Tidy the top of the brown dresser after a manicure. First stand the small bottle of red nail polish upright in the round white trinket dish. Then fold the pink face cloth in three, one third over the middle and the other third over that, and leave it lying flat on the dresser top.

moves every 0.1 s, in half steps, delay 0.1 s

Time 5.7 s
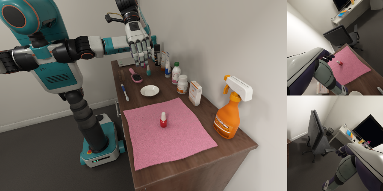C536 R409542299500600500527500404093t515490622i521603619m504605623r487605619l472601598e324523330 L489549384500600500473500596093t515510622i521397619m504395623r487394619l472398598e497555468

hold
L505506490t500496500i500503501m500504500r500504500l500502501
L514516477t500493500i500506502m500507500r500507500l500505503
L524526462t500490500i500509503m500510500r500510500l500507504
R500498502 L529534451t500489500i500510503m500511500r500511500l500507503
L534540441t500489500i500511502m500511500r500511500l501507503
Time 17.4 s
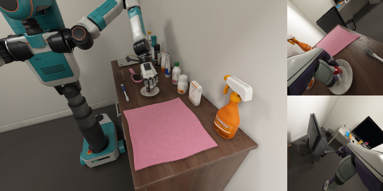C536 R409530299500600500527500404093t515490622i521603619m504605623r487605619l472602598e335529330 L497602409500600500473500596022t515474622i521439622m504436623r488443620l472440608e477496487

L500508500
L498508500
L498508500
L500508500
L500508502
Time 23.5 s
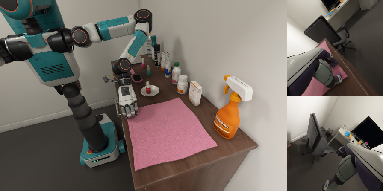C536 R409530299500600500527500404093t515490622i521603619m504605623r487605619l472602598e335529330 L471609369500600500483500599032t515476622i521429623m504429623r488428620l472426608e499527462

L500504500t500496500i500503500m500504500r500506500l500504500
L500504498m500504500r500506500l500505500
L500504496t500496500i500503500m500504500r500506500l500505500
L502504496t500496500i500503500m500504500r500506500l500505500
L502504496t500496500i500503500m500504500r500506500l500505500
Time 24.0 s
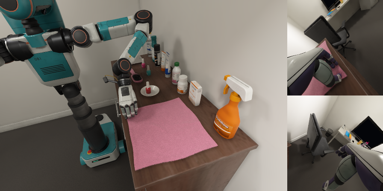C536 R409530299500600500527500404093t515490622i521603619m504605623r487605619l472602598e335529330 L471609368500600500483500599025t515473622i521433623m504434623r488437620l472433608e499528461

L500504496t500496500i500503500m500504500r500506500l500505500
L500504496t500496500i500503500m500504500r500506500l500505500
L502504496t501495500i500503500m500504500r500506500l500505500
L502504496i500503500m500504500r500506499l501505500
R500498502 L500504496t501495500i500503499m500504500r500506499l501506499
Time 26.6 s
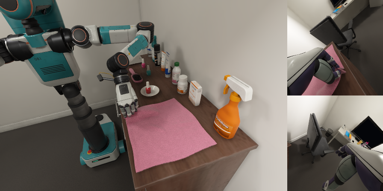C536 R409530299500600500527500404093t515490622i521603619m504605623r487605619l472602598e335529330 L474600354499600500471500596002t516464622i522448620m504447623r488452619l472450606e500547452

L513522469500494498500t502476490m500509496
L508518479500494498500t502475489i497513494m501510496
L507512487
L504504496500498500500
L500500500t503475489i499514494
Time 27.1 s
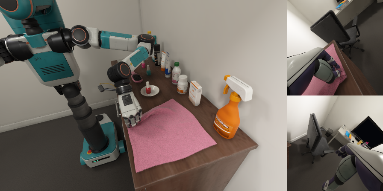C536 R409530299500600500527500404093t515490622i521603619m504605623r487605619l472602598e335529330 L477605347500600500466500594001t515463622i521448620m504447624r488452619l472450606e499554448

hold
hold
Lm500511495
hold
hold
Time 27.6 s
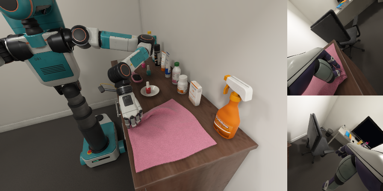C536 R409530299500600500527500404093t515490622i521603619m504605623r487605619l472602598e335529330 L478605347500600500466500594000t516463622i524449620m504447624r488452619l472450606e499555447

Lt503475489
R500500500 L500500500
R502500500
L502498500t502483492i497507497m502505497r499495501l499495501
L502496496t501499497i497493501m501490500r499485501l498488502
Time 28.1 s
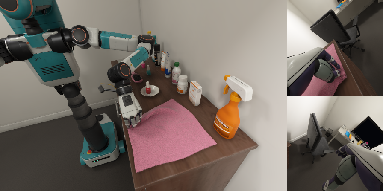C536 R409530299500600500527500404093t515490622i521603619m504605623r487605619l472602598e335530331 L477605347500600500466500594000t515463622i524449620m502448624r488452619l472450606e499555447

L503492492t500512500i498483503m501485500r499476501l500479502
L501488490t500515501i499480503m501484499r500485500l500483501
L501478490498502500500t500515501i499484501m501488498r501493499
L503468492498504500500t500506500i499494500m501494498r501496499l501495500
L508454497500506500500m500498499
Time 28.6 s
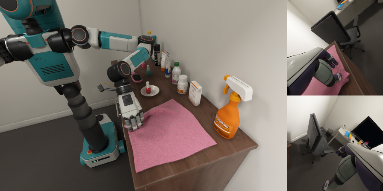C536 R409530299500600500527500404093t515490622i521603619m504605623r487605619l472602598e335530330 L478603345500600500466500594030t515475622i522429623m504430623r487432620l471429608e499555446

L516446502500510500500
L538460524500512500500
L558482550500512500500
R500498504 L568494565500514500500
L568498565500514500500
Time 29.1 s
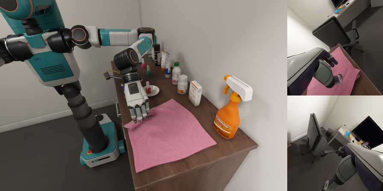C536 R409530299500600500527500404093t515490622i521603619m504605623r487605619l472602598e335530330 L486593350500600500475500597034t515477622i521428623m504428622r487428620l472427608e500542454

L567500561500512500500
R498500498 L569500561500512500500e478416540
L570498563500512500500e479442534
L570498563500512500500e481462534
L568500563500512500500
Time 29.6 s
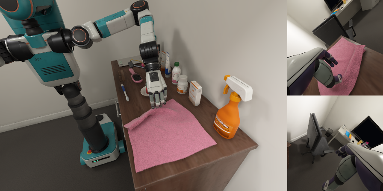C536 R409530299500600500527500404093t515490622i521603619m504605623r487605619l472601598e335530330 L506592367500600500487500599033t515477622i521428623m504428622r487428620l472427608e495516467

L566504563500514500500
L559512554500512500500
R500498502 L548522545502510500500
L535526531502508500500
R502500498 L524524520500506500500
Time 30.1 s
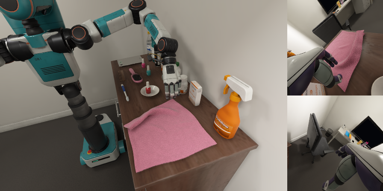C536 R408530300500600500527500404093t515490622i521603619m504605623r487605619l472602598e335530331 L523595383500600500498500600033t515477622i521428623m504428622r487428620l472427608e493516474

L513514511
hold
hold
L498498500
L500500502
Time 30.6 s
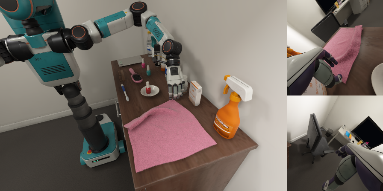C536 R409530299500600500527500404093t515490622i521603619m504605623r487605619l472602598e335530330 L526599386500600499501501600033t515477622i521428623m504428622r487428620l472427608e493518474

L502508500500502500500
L506520501500504500500
L508532501500504500500
L508538503
L504534502500502500500
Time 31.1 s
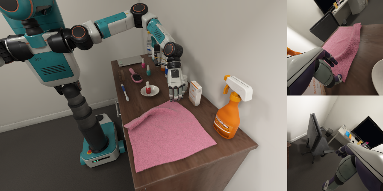C536 R409530299500600500527500404093t515490622i521603619m504605623r487605619l472602598e335530330 L528604386499600500503500600033t515477622i521428623m504428622r487428620l472427608e495522473

L500528502
L500518500
L500510500
hold
hold
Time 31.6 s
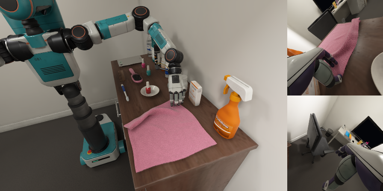C536 R409530299500600500527500404093t515490622i521603619m504605623r487605619l472602598e335530330 L528609386500600499504501600033t515477622i521429623m504428622r487428620l472427608e495524471

Lm500500501
hold
R500500500 L500504502
R500500498 L498504498t500498500i500502500m500503500r500504500l500502500
L498506496t500496500i500503500m500505500r500506500l500503500
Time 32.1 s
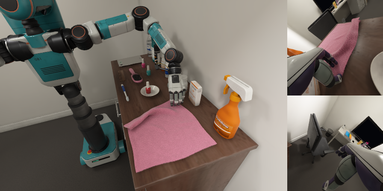C536 R409530300500600500527500404093t515490622i521603619m504605623r487605619l472602598e335530330 L528609386500600499504501600032t515476622i521429623m504429623r487428620l472427608e495524472

L498506496i500503500m500505500r500506500l500503500
L498504496i500503500m500505500r500506500l500504500
Lt500497500i500503500m500505500r500506500l500505500
L498506498t500497500i500503500m500505500r500506500
L498506498t500496500i500503500m500505500r500506500l500505500
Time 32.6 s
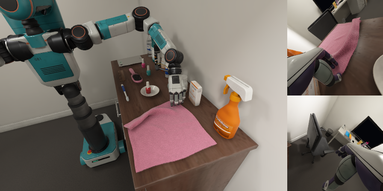C536 R409530299500600500527500404093t515490622i521603619m504605623r487605619l472602598e335530330 L528609385500600499504501600022t515472622i521434623m504436623r487438620l472433608e496525471

L498506498i500503500m500505500r500506500l500506500
L498506498t500496500i500503500m500505500r500506500l501506500
L498506496t500496500i500503500m500505500r500506500l501506500
Lt500496500i500503499m500505500r500506500l500506499
L500506498t500495500i500503499m500505500r500506500l500506499
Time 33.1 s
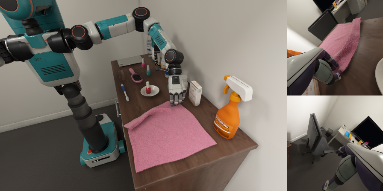C536 R409530299500600500527500404093t515490622i521603619m504605623r487605619l472602598e335530330 L528609383500600499504501600011t515468622i521439622m504443623r487447620l473441608e496525470

L498506496t500495500m500505500
L498506496t500495500i500499500m500505500l500501500
Lt500495500m500505500
Lt500494500i500498501m500505500l500501500
Lt500498500i500498501l500504499
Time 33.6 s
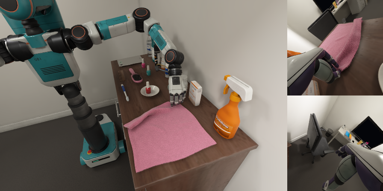C536 R409530299500600500527500404093t515490622i521603619m504605623r487605619l472602598e335530330 L528609382500600499504501600005t515465623i521441622m504449623r487452620l472446607e496526469

Lt500498499i500499500m500502499
R500500498 L498508500i500502500l500503499
R502498500 L500508502
L500504502502498500500i500501500
R502500500 L498496496500492500500i500501499
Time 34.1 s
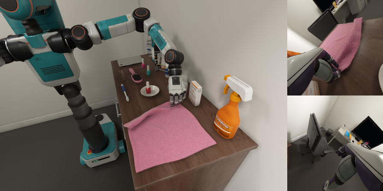C536 R408530299500600500527500404093t515490622i521603619m504605623r487605619l472602598e335530331 L528609382500600499504501600005t515465623i521441622m504449623r487452620l472450606e496526469

L497486492500486500500i500504499
L495476487500480500500i501500500
L496468482500476500500i500498501
L496462476500472500500
L499462470500468500500i500499500
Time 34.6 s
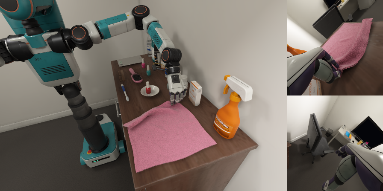C536 R409530299500600500527500404093t515490622i521603619m504605623r487605619l472602598e335530330 L527603378500600500486500599004t515465623i521441622m504450623r487452620l472450606e496521469

L503464466500464500500i500503499
L508474463500464502500
L516488461500464502500i500499500
L524502464500464500500
L531516469500464498500i500497501r500499500l500499501
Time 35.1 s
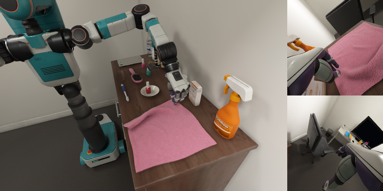C536 R409530299500600500527500404093t515490622i521603619m504605623r487605619l472601598e335530330 L529597369499600500458500591001t515463622i521443621m504451623r487452620l472450606e497522465

L535522471498464498500r500496500l500496501
L533524473498466500500
L529522475500470500500i500502500
L524518478500474500500i500504499
L520514484500480500500i500504499
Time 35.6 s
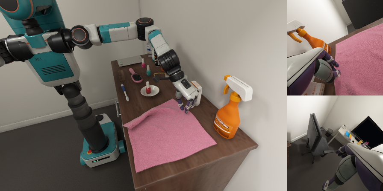C536 R409530299500600500527500404093t515490622i521603619m504605623r487605619l472601598e335530330 L539603361499600500429500570002t515463622i521441622m504451623r487448620l472446607e500540455

L513510489500486498500i500504499
L509506495500490498500i500501500
Li500499500
Li500501500
L498498498i500504499
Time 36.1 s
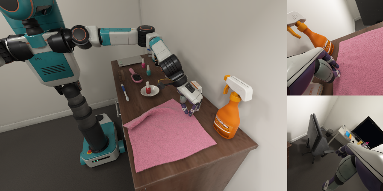C536 R409530300500600500527500404093t515490622i521603619m504605623r487605619l472602598e335530331 L542605359500600500422500563001t515463622i521444621m504451623r487448620l472446607e500544453

hold
Lt501491497m500500499
L500494500500504500500t501493497i500499500m500498499r500498500l500498500
L500482504500510500500t500503500i500491502m500490501r500490501l499492501
L500470504500516500500t500514501i500484502m500481501r500486500l499485501
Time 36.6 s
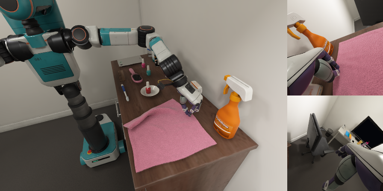C536 R409530299500600500527500404093t515490622i521603619m504605623r487605619l472602598e335530330 L541605358500600500423500564000t515459621i521447621m504450622r487448620l472446607e500544453

R500498502 L500462504500522500500t500518502i500484502m500486500r500486500l500484500
L495464510500528500500t500513501m500487500r501492499l501489500
L490472523500532500500r500493499l501493499
L483484535500534502500
L480496544500534502500i500499500l500498500
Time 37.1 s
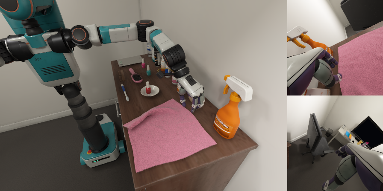C536 R409530299500600500527500404093t515490622i521603619m504605623r487605619l472602598e335530330 L540597361500600500440500580031t515476622i521429623m504430623r488431620l472428608e500536458

L477504550500534500500l501500500
L475506552500534500500l501500500
L477504552498532500500
L477504552500532500500
L477504548500532502500l499500500
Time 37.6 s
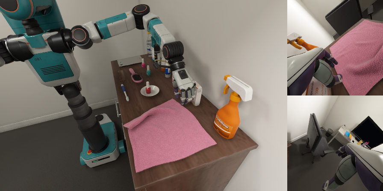C536 R409530299500600500527500404093t515490622i521603619m504605623r487605619l472602598e335530330 L534597374500600500468501595033t515477622i521428623m504428623r487428619l473426608e496520467

L480504540500528502500
L483504533500522500500
L486502525500518500500
L490500517500512500500
L497500508
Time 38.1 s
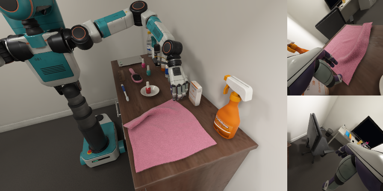C536 R408530299500600500527500404093t515490622i521603619m504605623r487605619l472601598e335530331 L529598384500600499492501600033t515477622i521428623m504428623r487428619l472426608e494518473

L500500502
hold
R498498502
L500504500
L500518500502498500500
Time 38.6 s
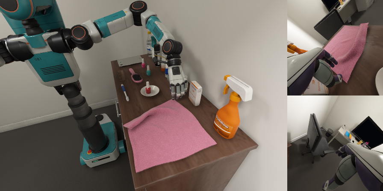C536 R409530299500600500527500404093t515490622i521603619m504605623r487605619l472602598e335530331 L529598385500600499494501600033t515477622i521428623m504428623r487428619l472426608e493518474

L500530498502496500500
L500536498500496500500
L500536498
L500530500
L500522500
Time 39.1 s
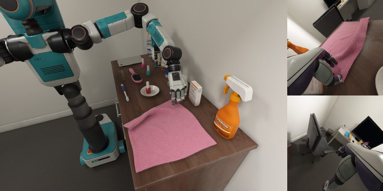C536 R409530299500600500527500404093t515490622i521603619m504605623r487605619l472602598e335530330 L529607385500600500491500600033t515477622i521428623m504428623r487428619l472426608e495521471

L500512500
L500506500
hold
hold
Lt500498500i500503500m500502500r500501500l500504500
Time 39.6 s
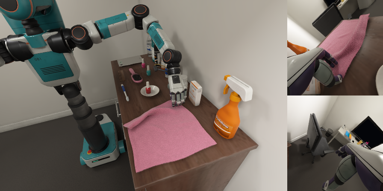C536 R409530299500600500527500404093t515490622i521603619m504605623r487605619l472602598e335530330 L529609385500600500491500600033t515477622i521429623m504429623r487428619l472426608e495522471

L500504498t500494500i500506500m500505500r500505500l500507500
Li500506500l500508500
L498504498i500507500m500505500r500505500l500506500
R500498502 L498504498t500495500i500507499m500505500r500505500l501505500
L499504494500500500500t500495500i500506499m500505500r500505500l501504500
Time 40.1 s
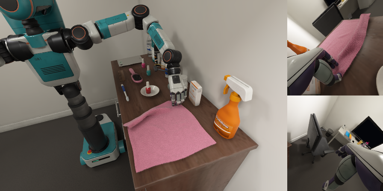C536 R409530300500600500527500404093t515490622i521603619m504605623r487605619l472602598e335530331 L529609384500600500491500600021t515472622i521437623m504435623r487435619l472436608e495523471

L499506492t500495500i500505499m500505500r500505500l500504500
L499506494t500495500i500504499m500505500r500505500l500503500
L499506494t500494499i500503499m500505500r500505500l500503500
Lm500505500r500505500l500503500
L500506496t500495500i500498501m500505500r500505500l500504500
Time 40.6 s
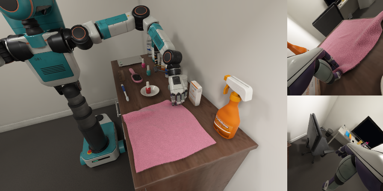C536 R409530299500600500527500404093t515490622i521603619m504605623r487605619l472602598e335530330 L529609382500600500491500600008t515466622i521443621m504443623r487442619l472440608e496523470

L500506498t500496500i500497501m500504500r500505500l500504500
L500506498t500495500m500505500r500505500l500504499
L500506496t500494500i500501500m500505500r500505500l500505499
Lt500499500i500504499m500506500r500505500l500504499
L500508498l500499500
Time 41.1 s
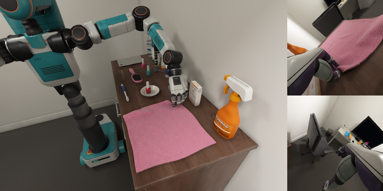C536 R409530299500600500527500404093t515490622i521603619m504605623r487605619l472602598e335530330 L529609381500600500491500600004t515464623i521442622m503448624r487449619l472447607e496524469

Li500504499m501503499l500501500
Ll500502500
Li500503499l500499500
L498506502i500504499m500501499l500501500
L496500500500494502500l500502500
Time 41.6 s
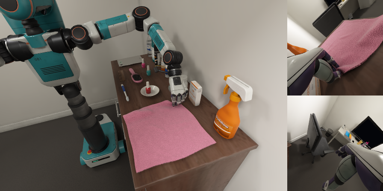C536 R409530299500600500527500404093t515490622i521603619m504605623r487605619l472601598e335530330 L529609381500600500491500600003t515466623i521446621m504449624r487452619l472448607e496524469

L497492494500490502500
L495478487500486500500i500504499
L493466485500480500500t500495498i500502499
L494460481500474500500t501486496i499504499m500505498
L495458473500470500500t502478492i499508497m501507497
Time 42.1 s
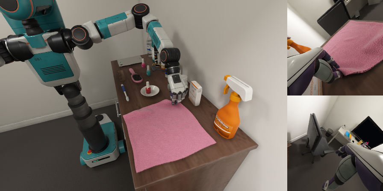C536 R409530299500600500527500404093t515490622i521603619m504605623r487605619l472602598e335530330 L528603377500600500474500597002t514466623i521448620m504449624r487452619l472450606e496519468

L499462466500468500500t504472488i499512495m501509496
L505472464500468500500
L520494464500468500500m501510495
L533514467500466500500t504474488m501511495
L537524471498466500500
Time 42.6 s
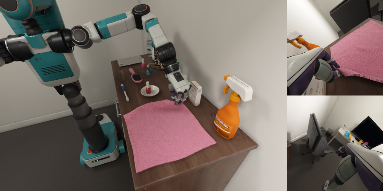C536 R409530299500600500527500404093t515490622i521603619m504605623r487605619l472601598e335530331 L531598368500600500449500586000t514463623i522448620m504448624r487452619l472450606e497521464

L535526473498468500500i498513495
L529522475500474500500t504473488
L524518478500480500500
L518514484500484498500
L511510487500488498500
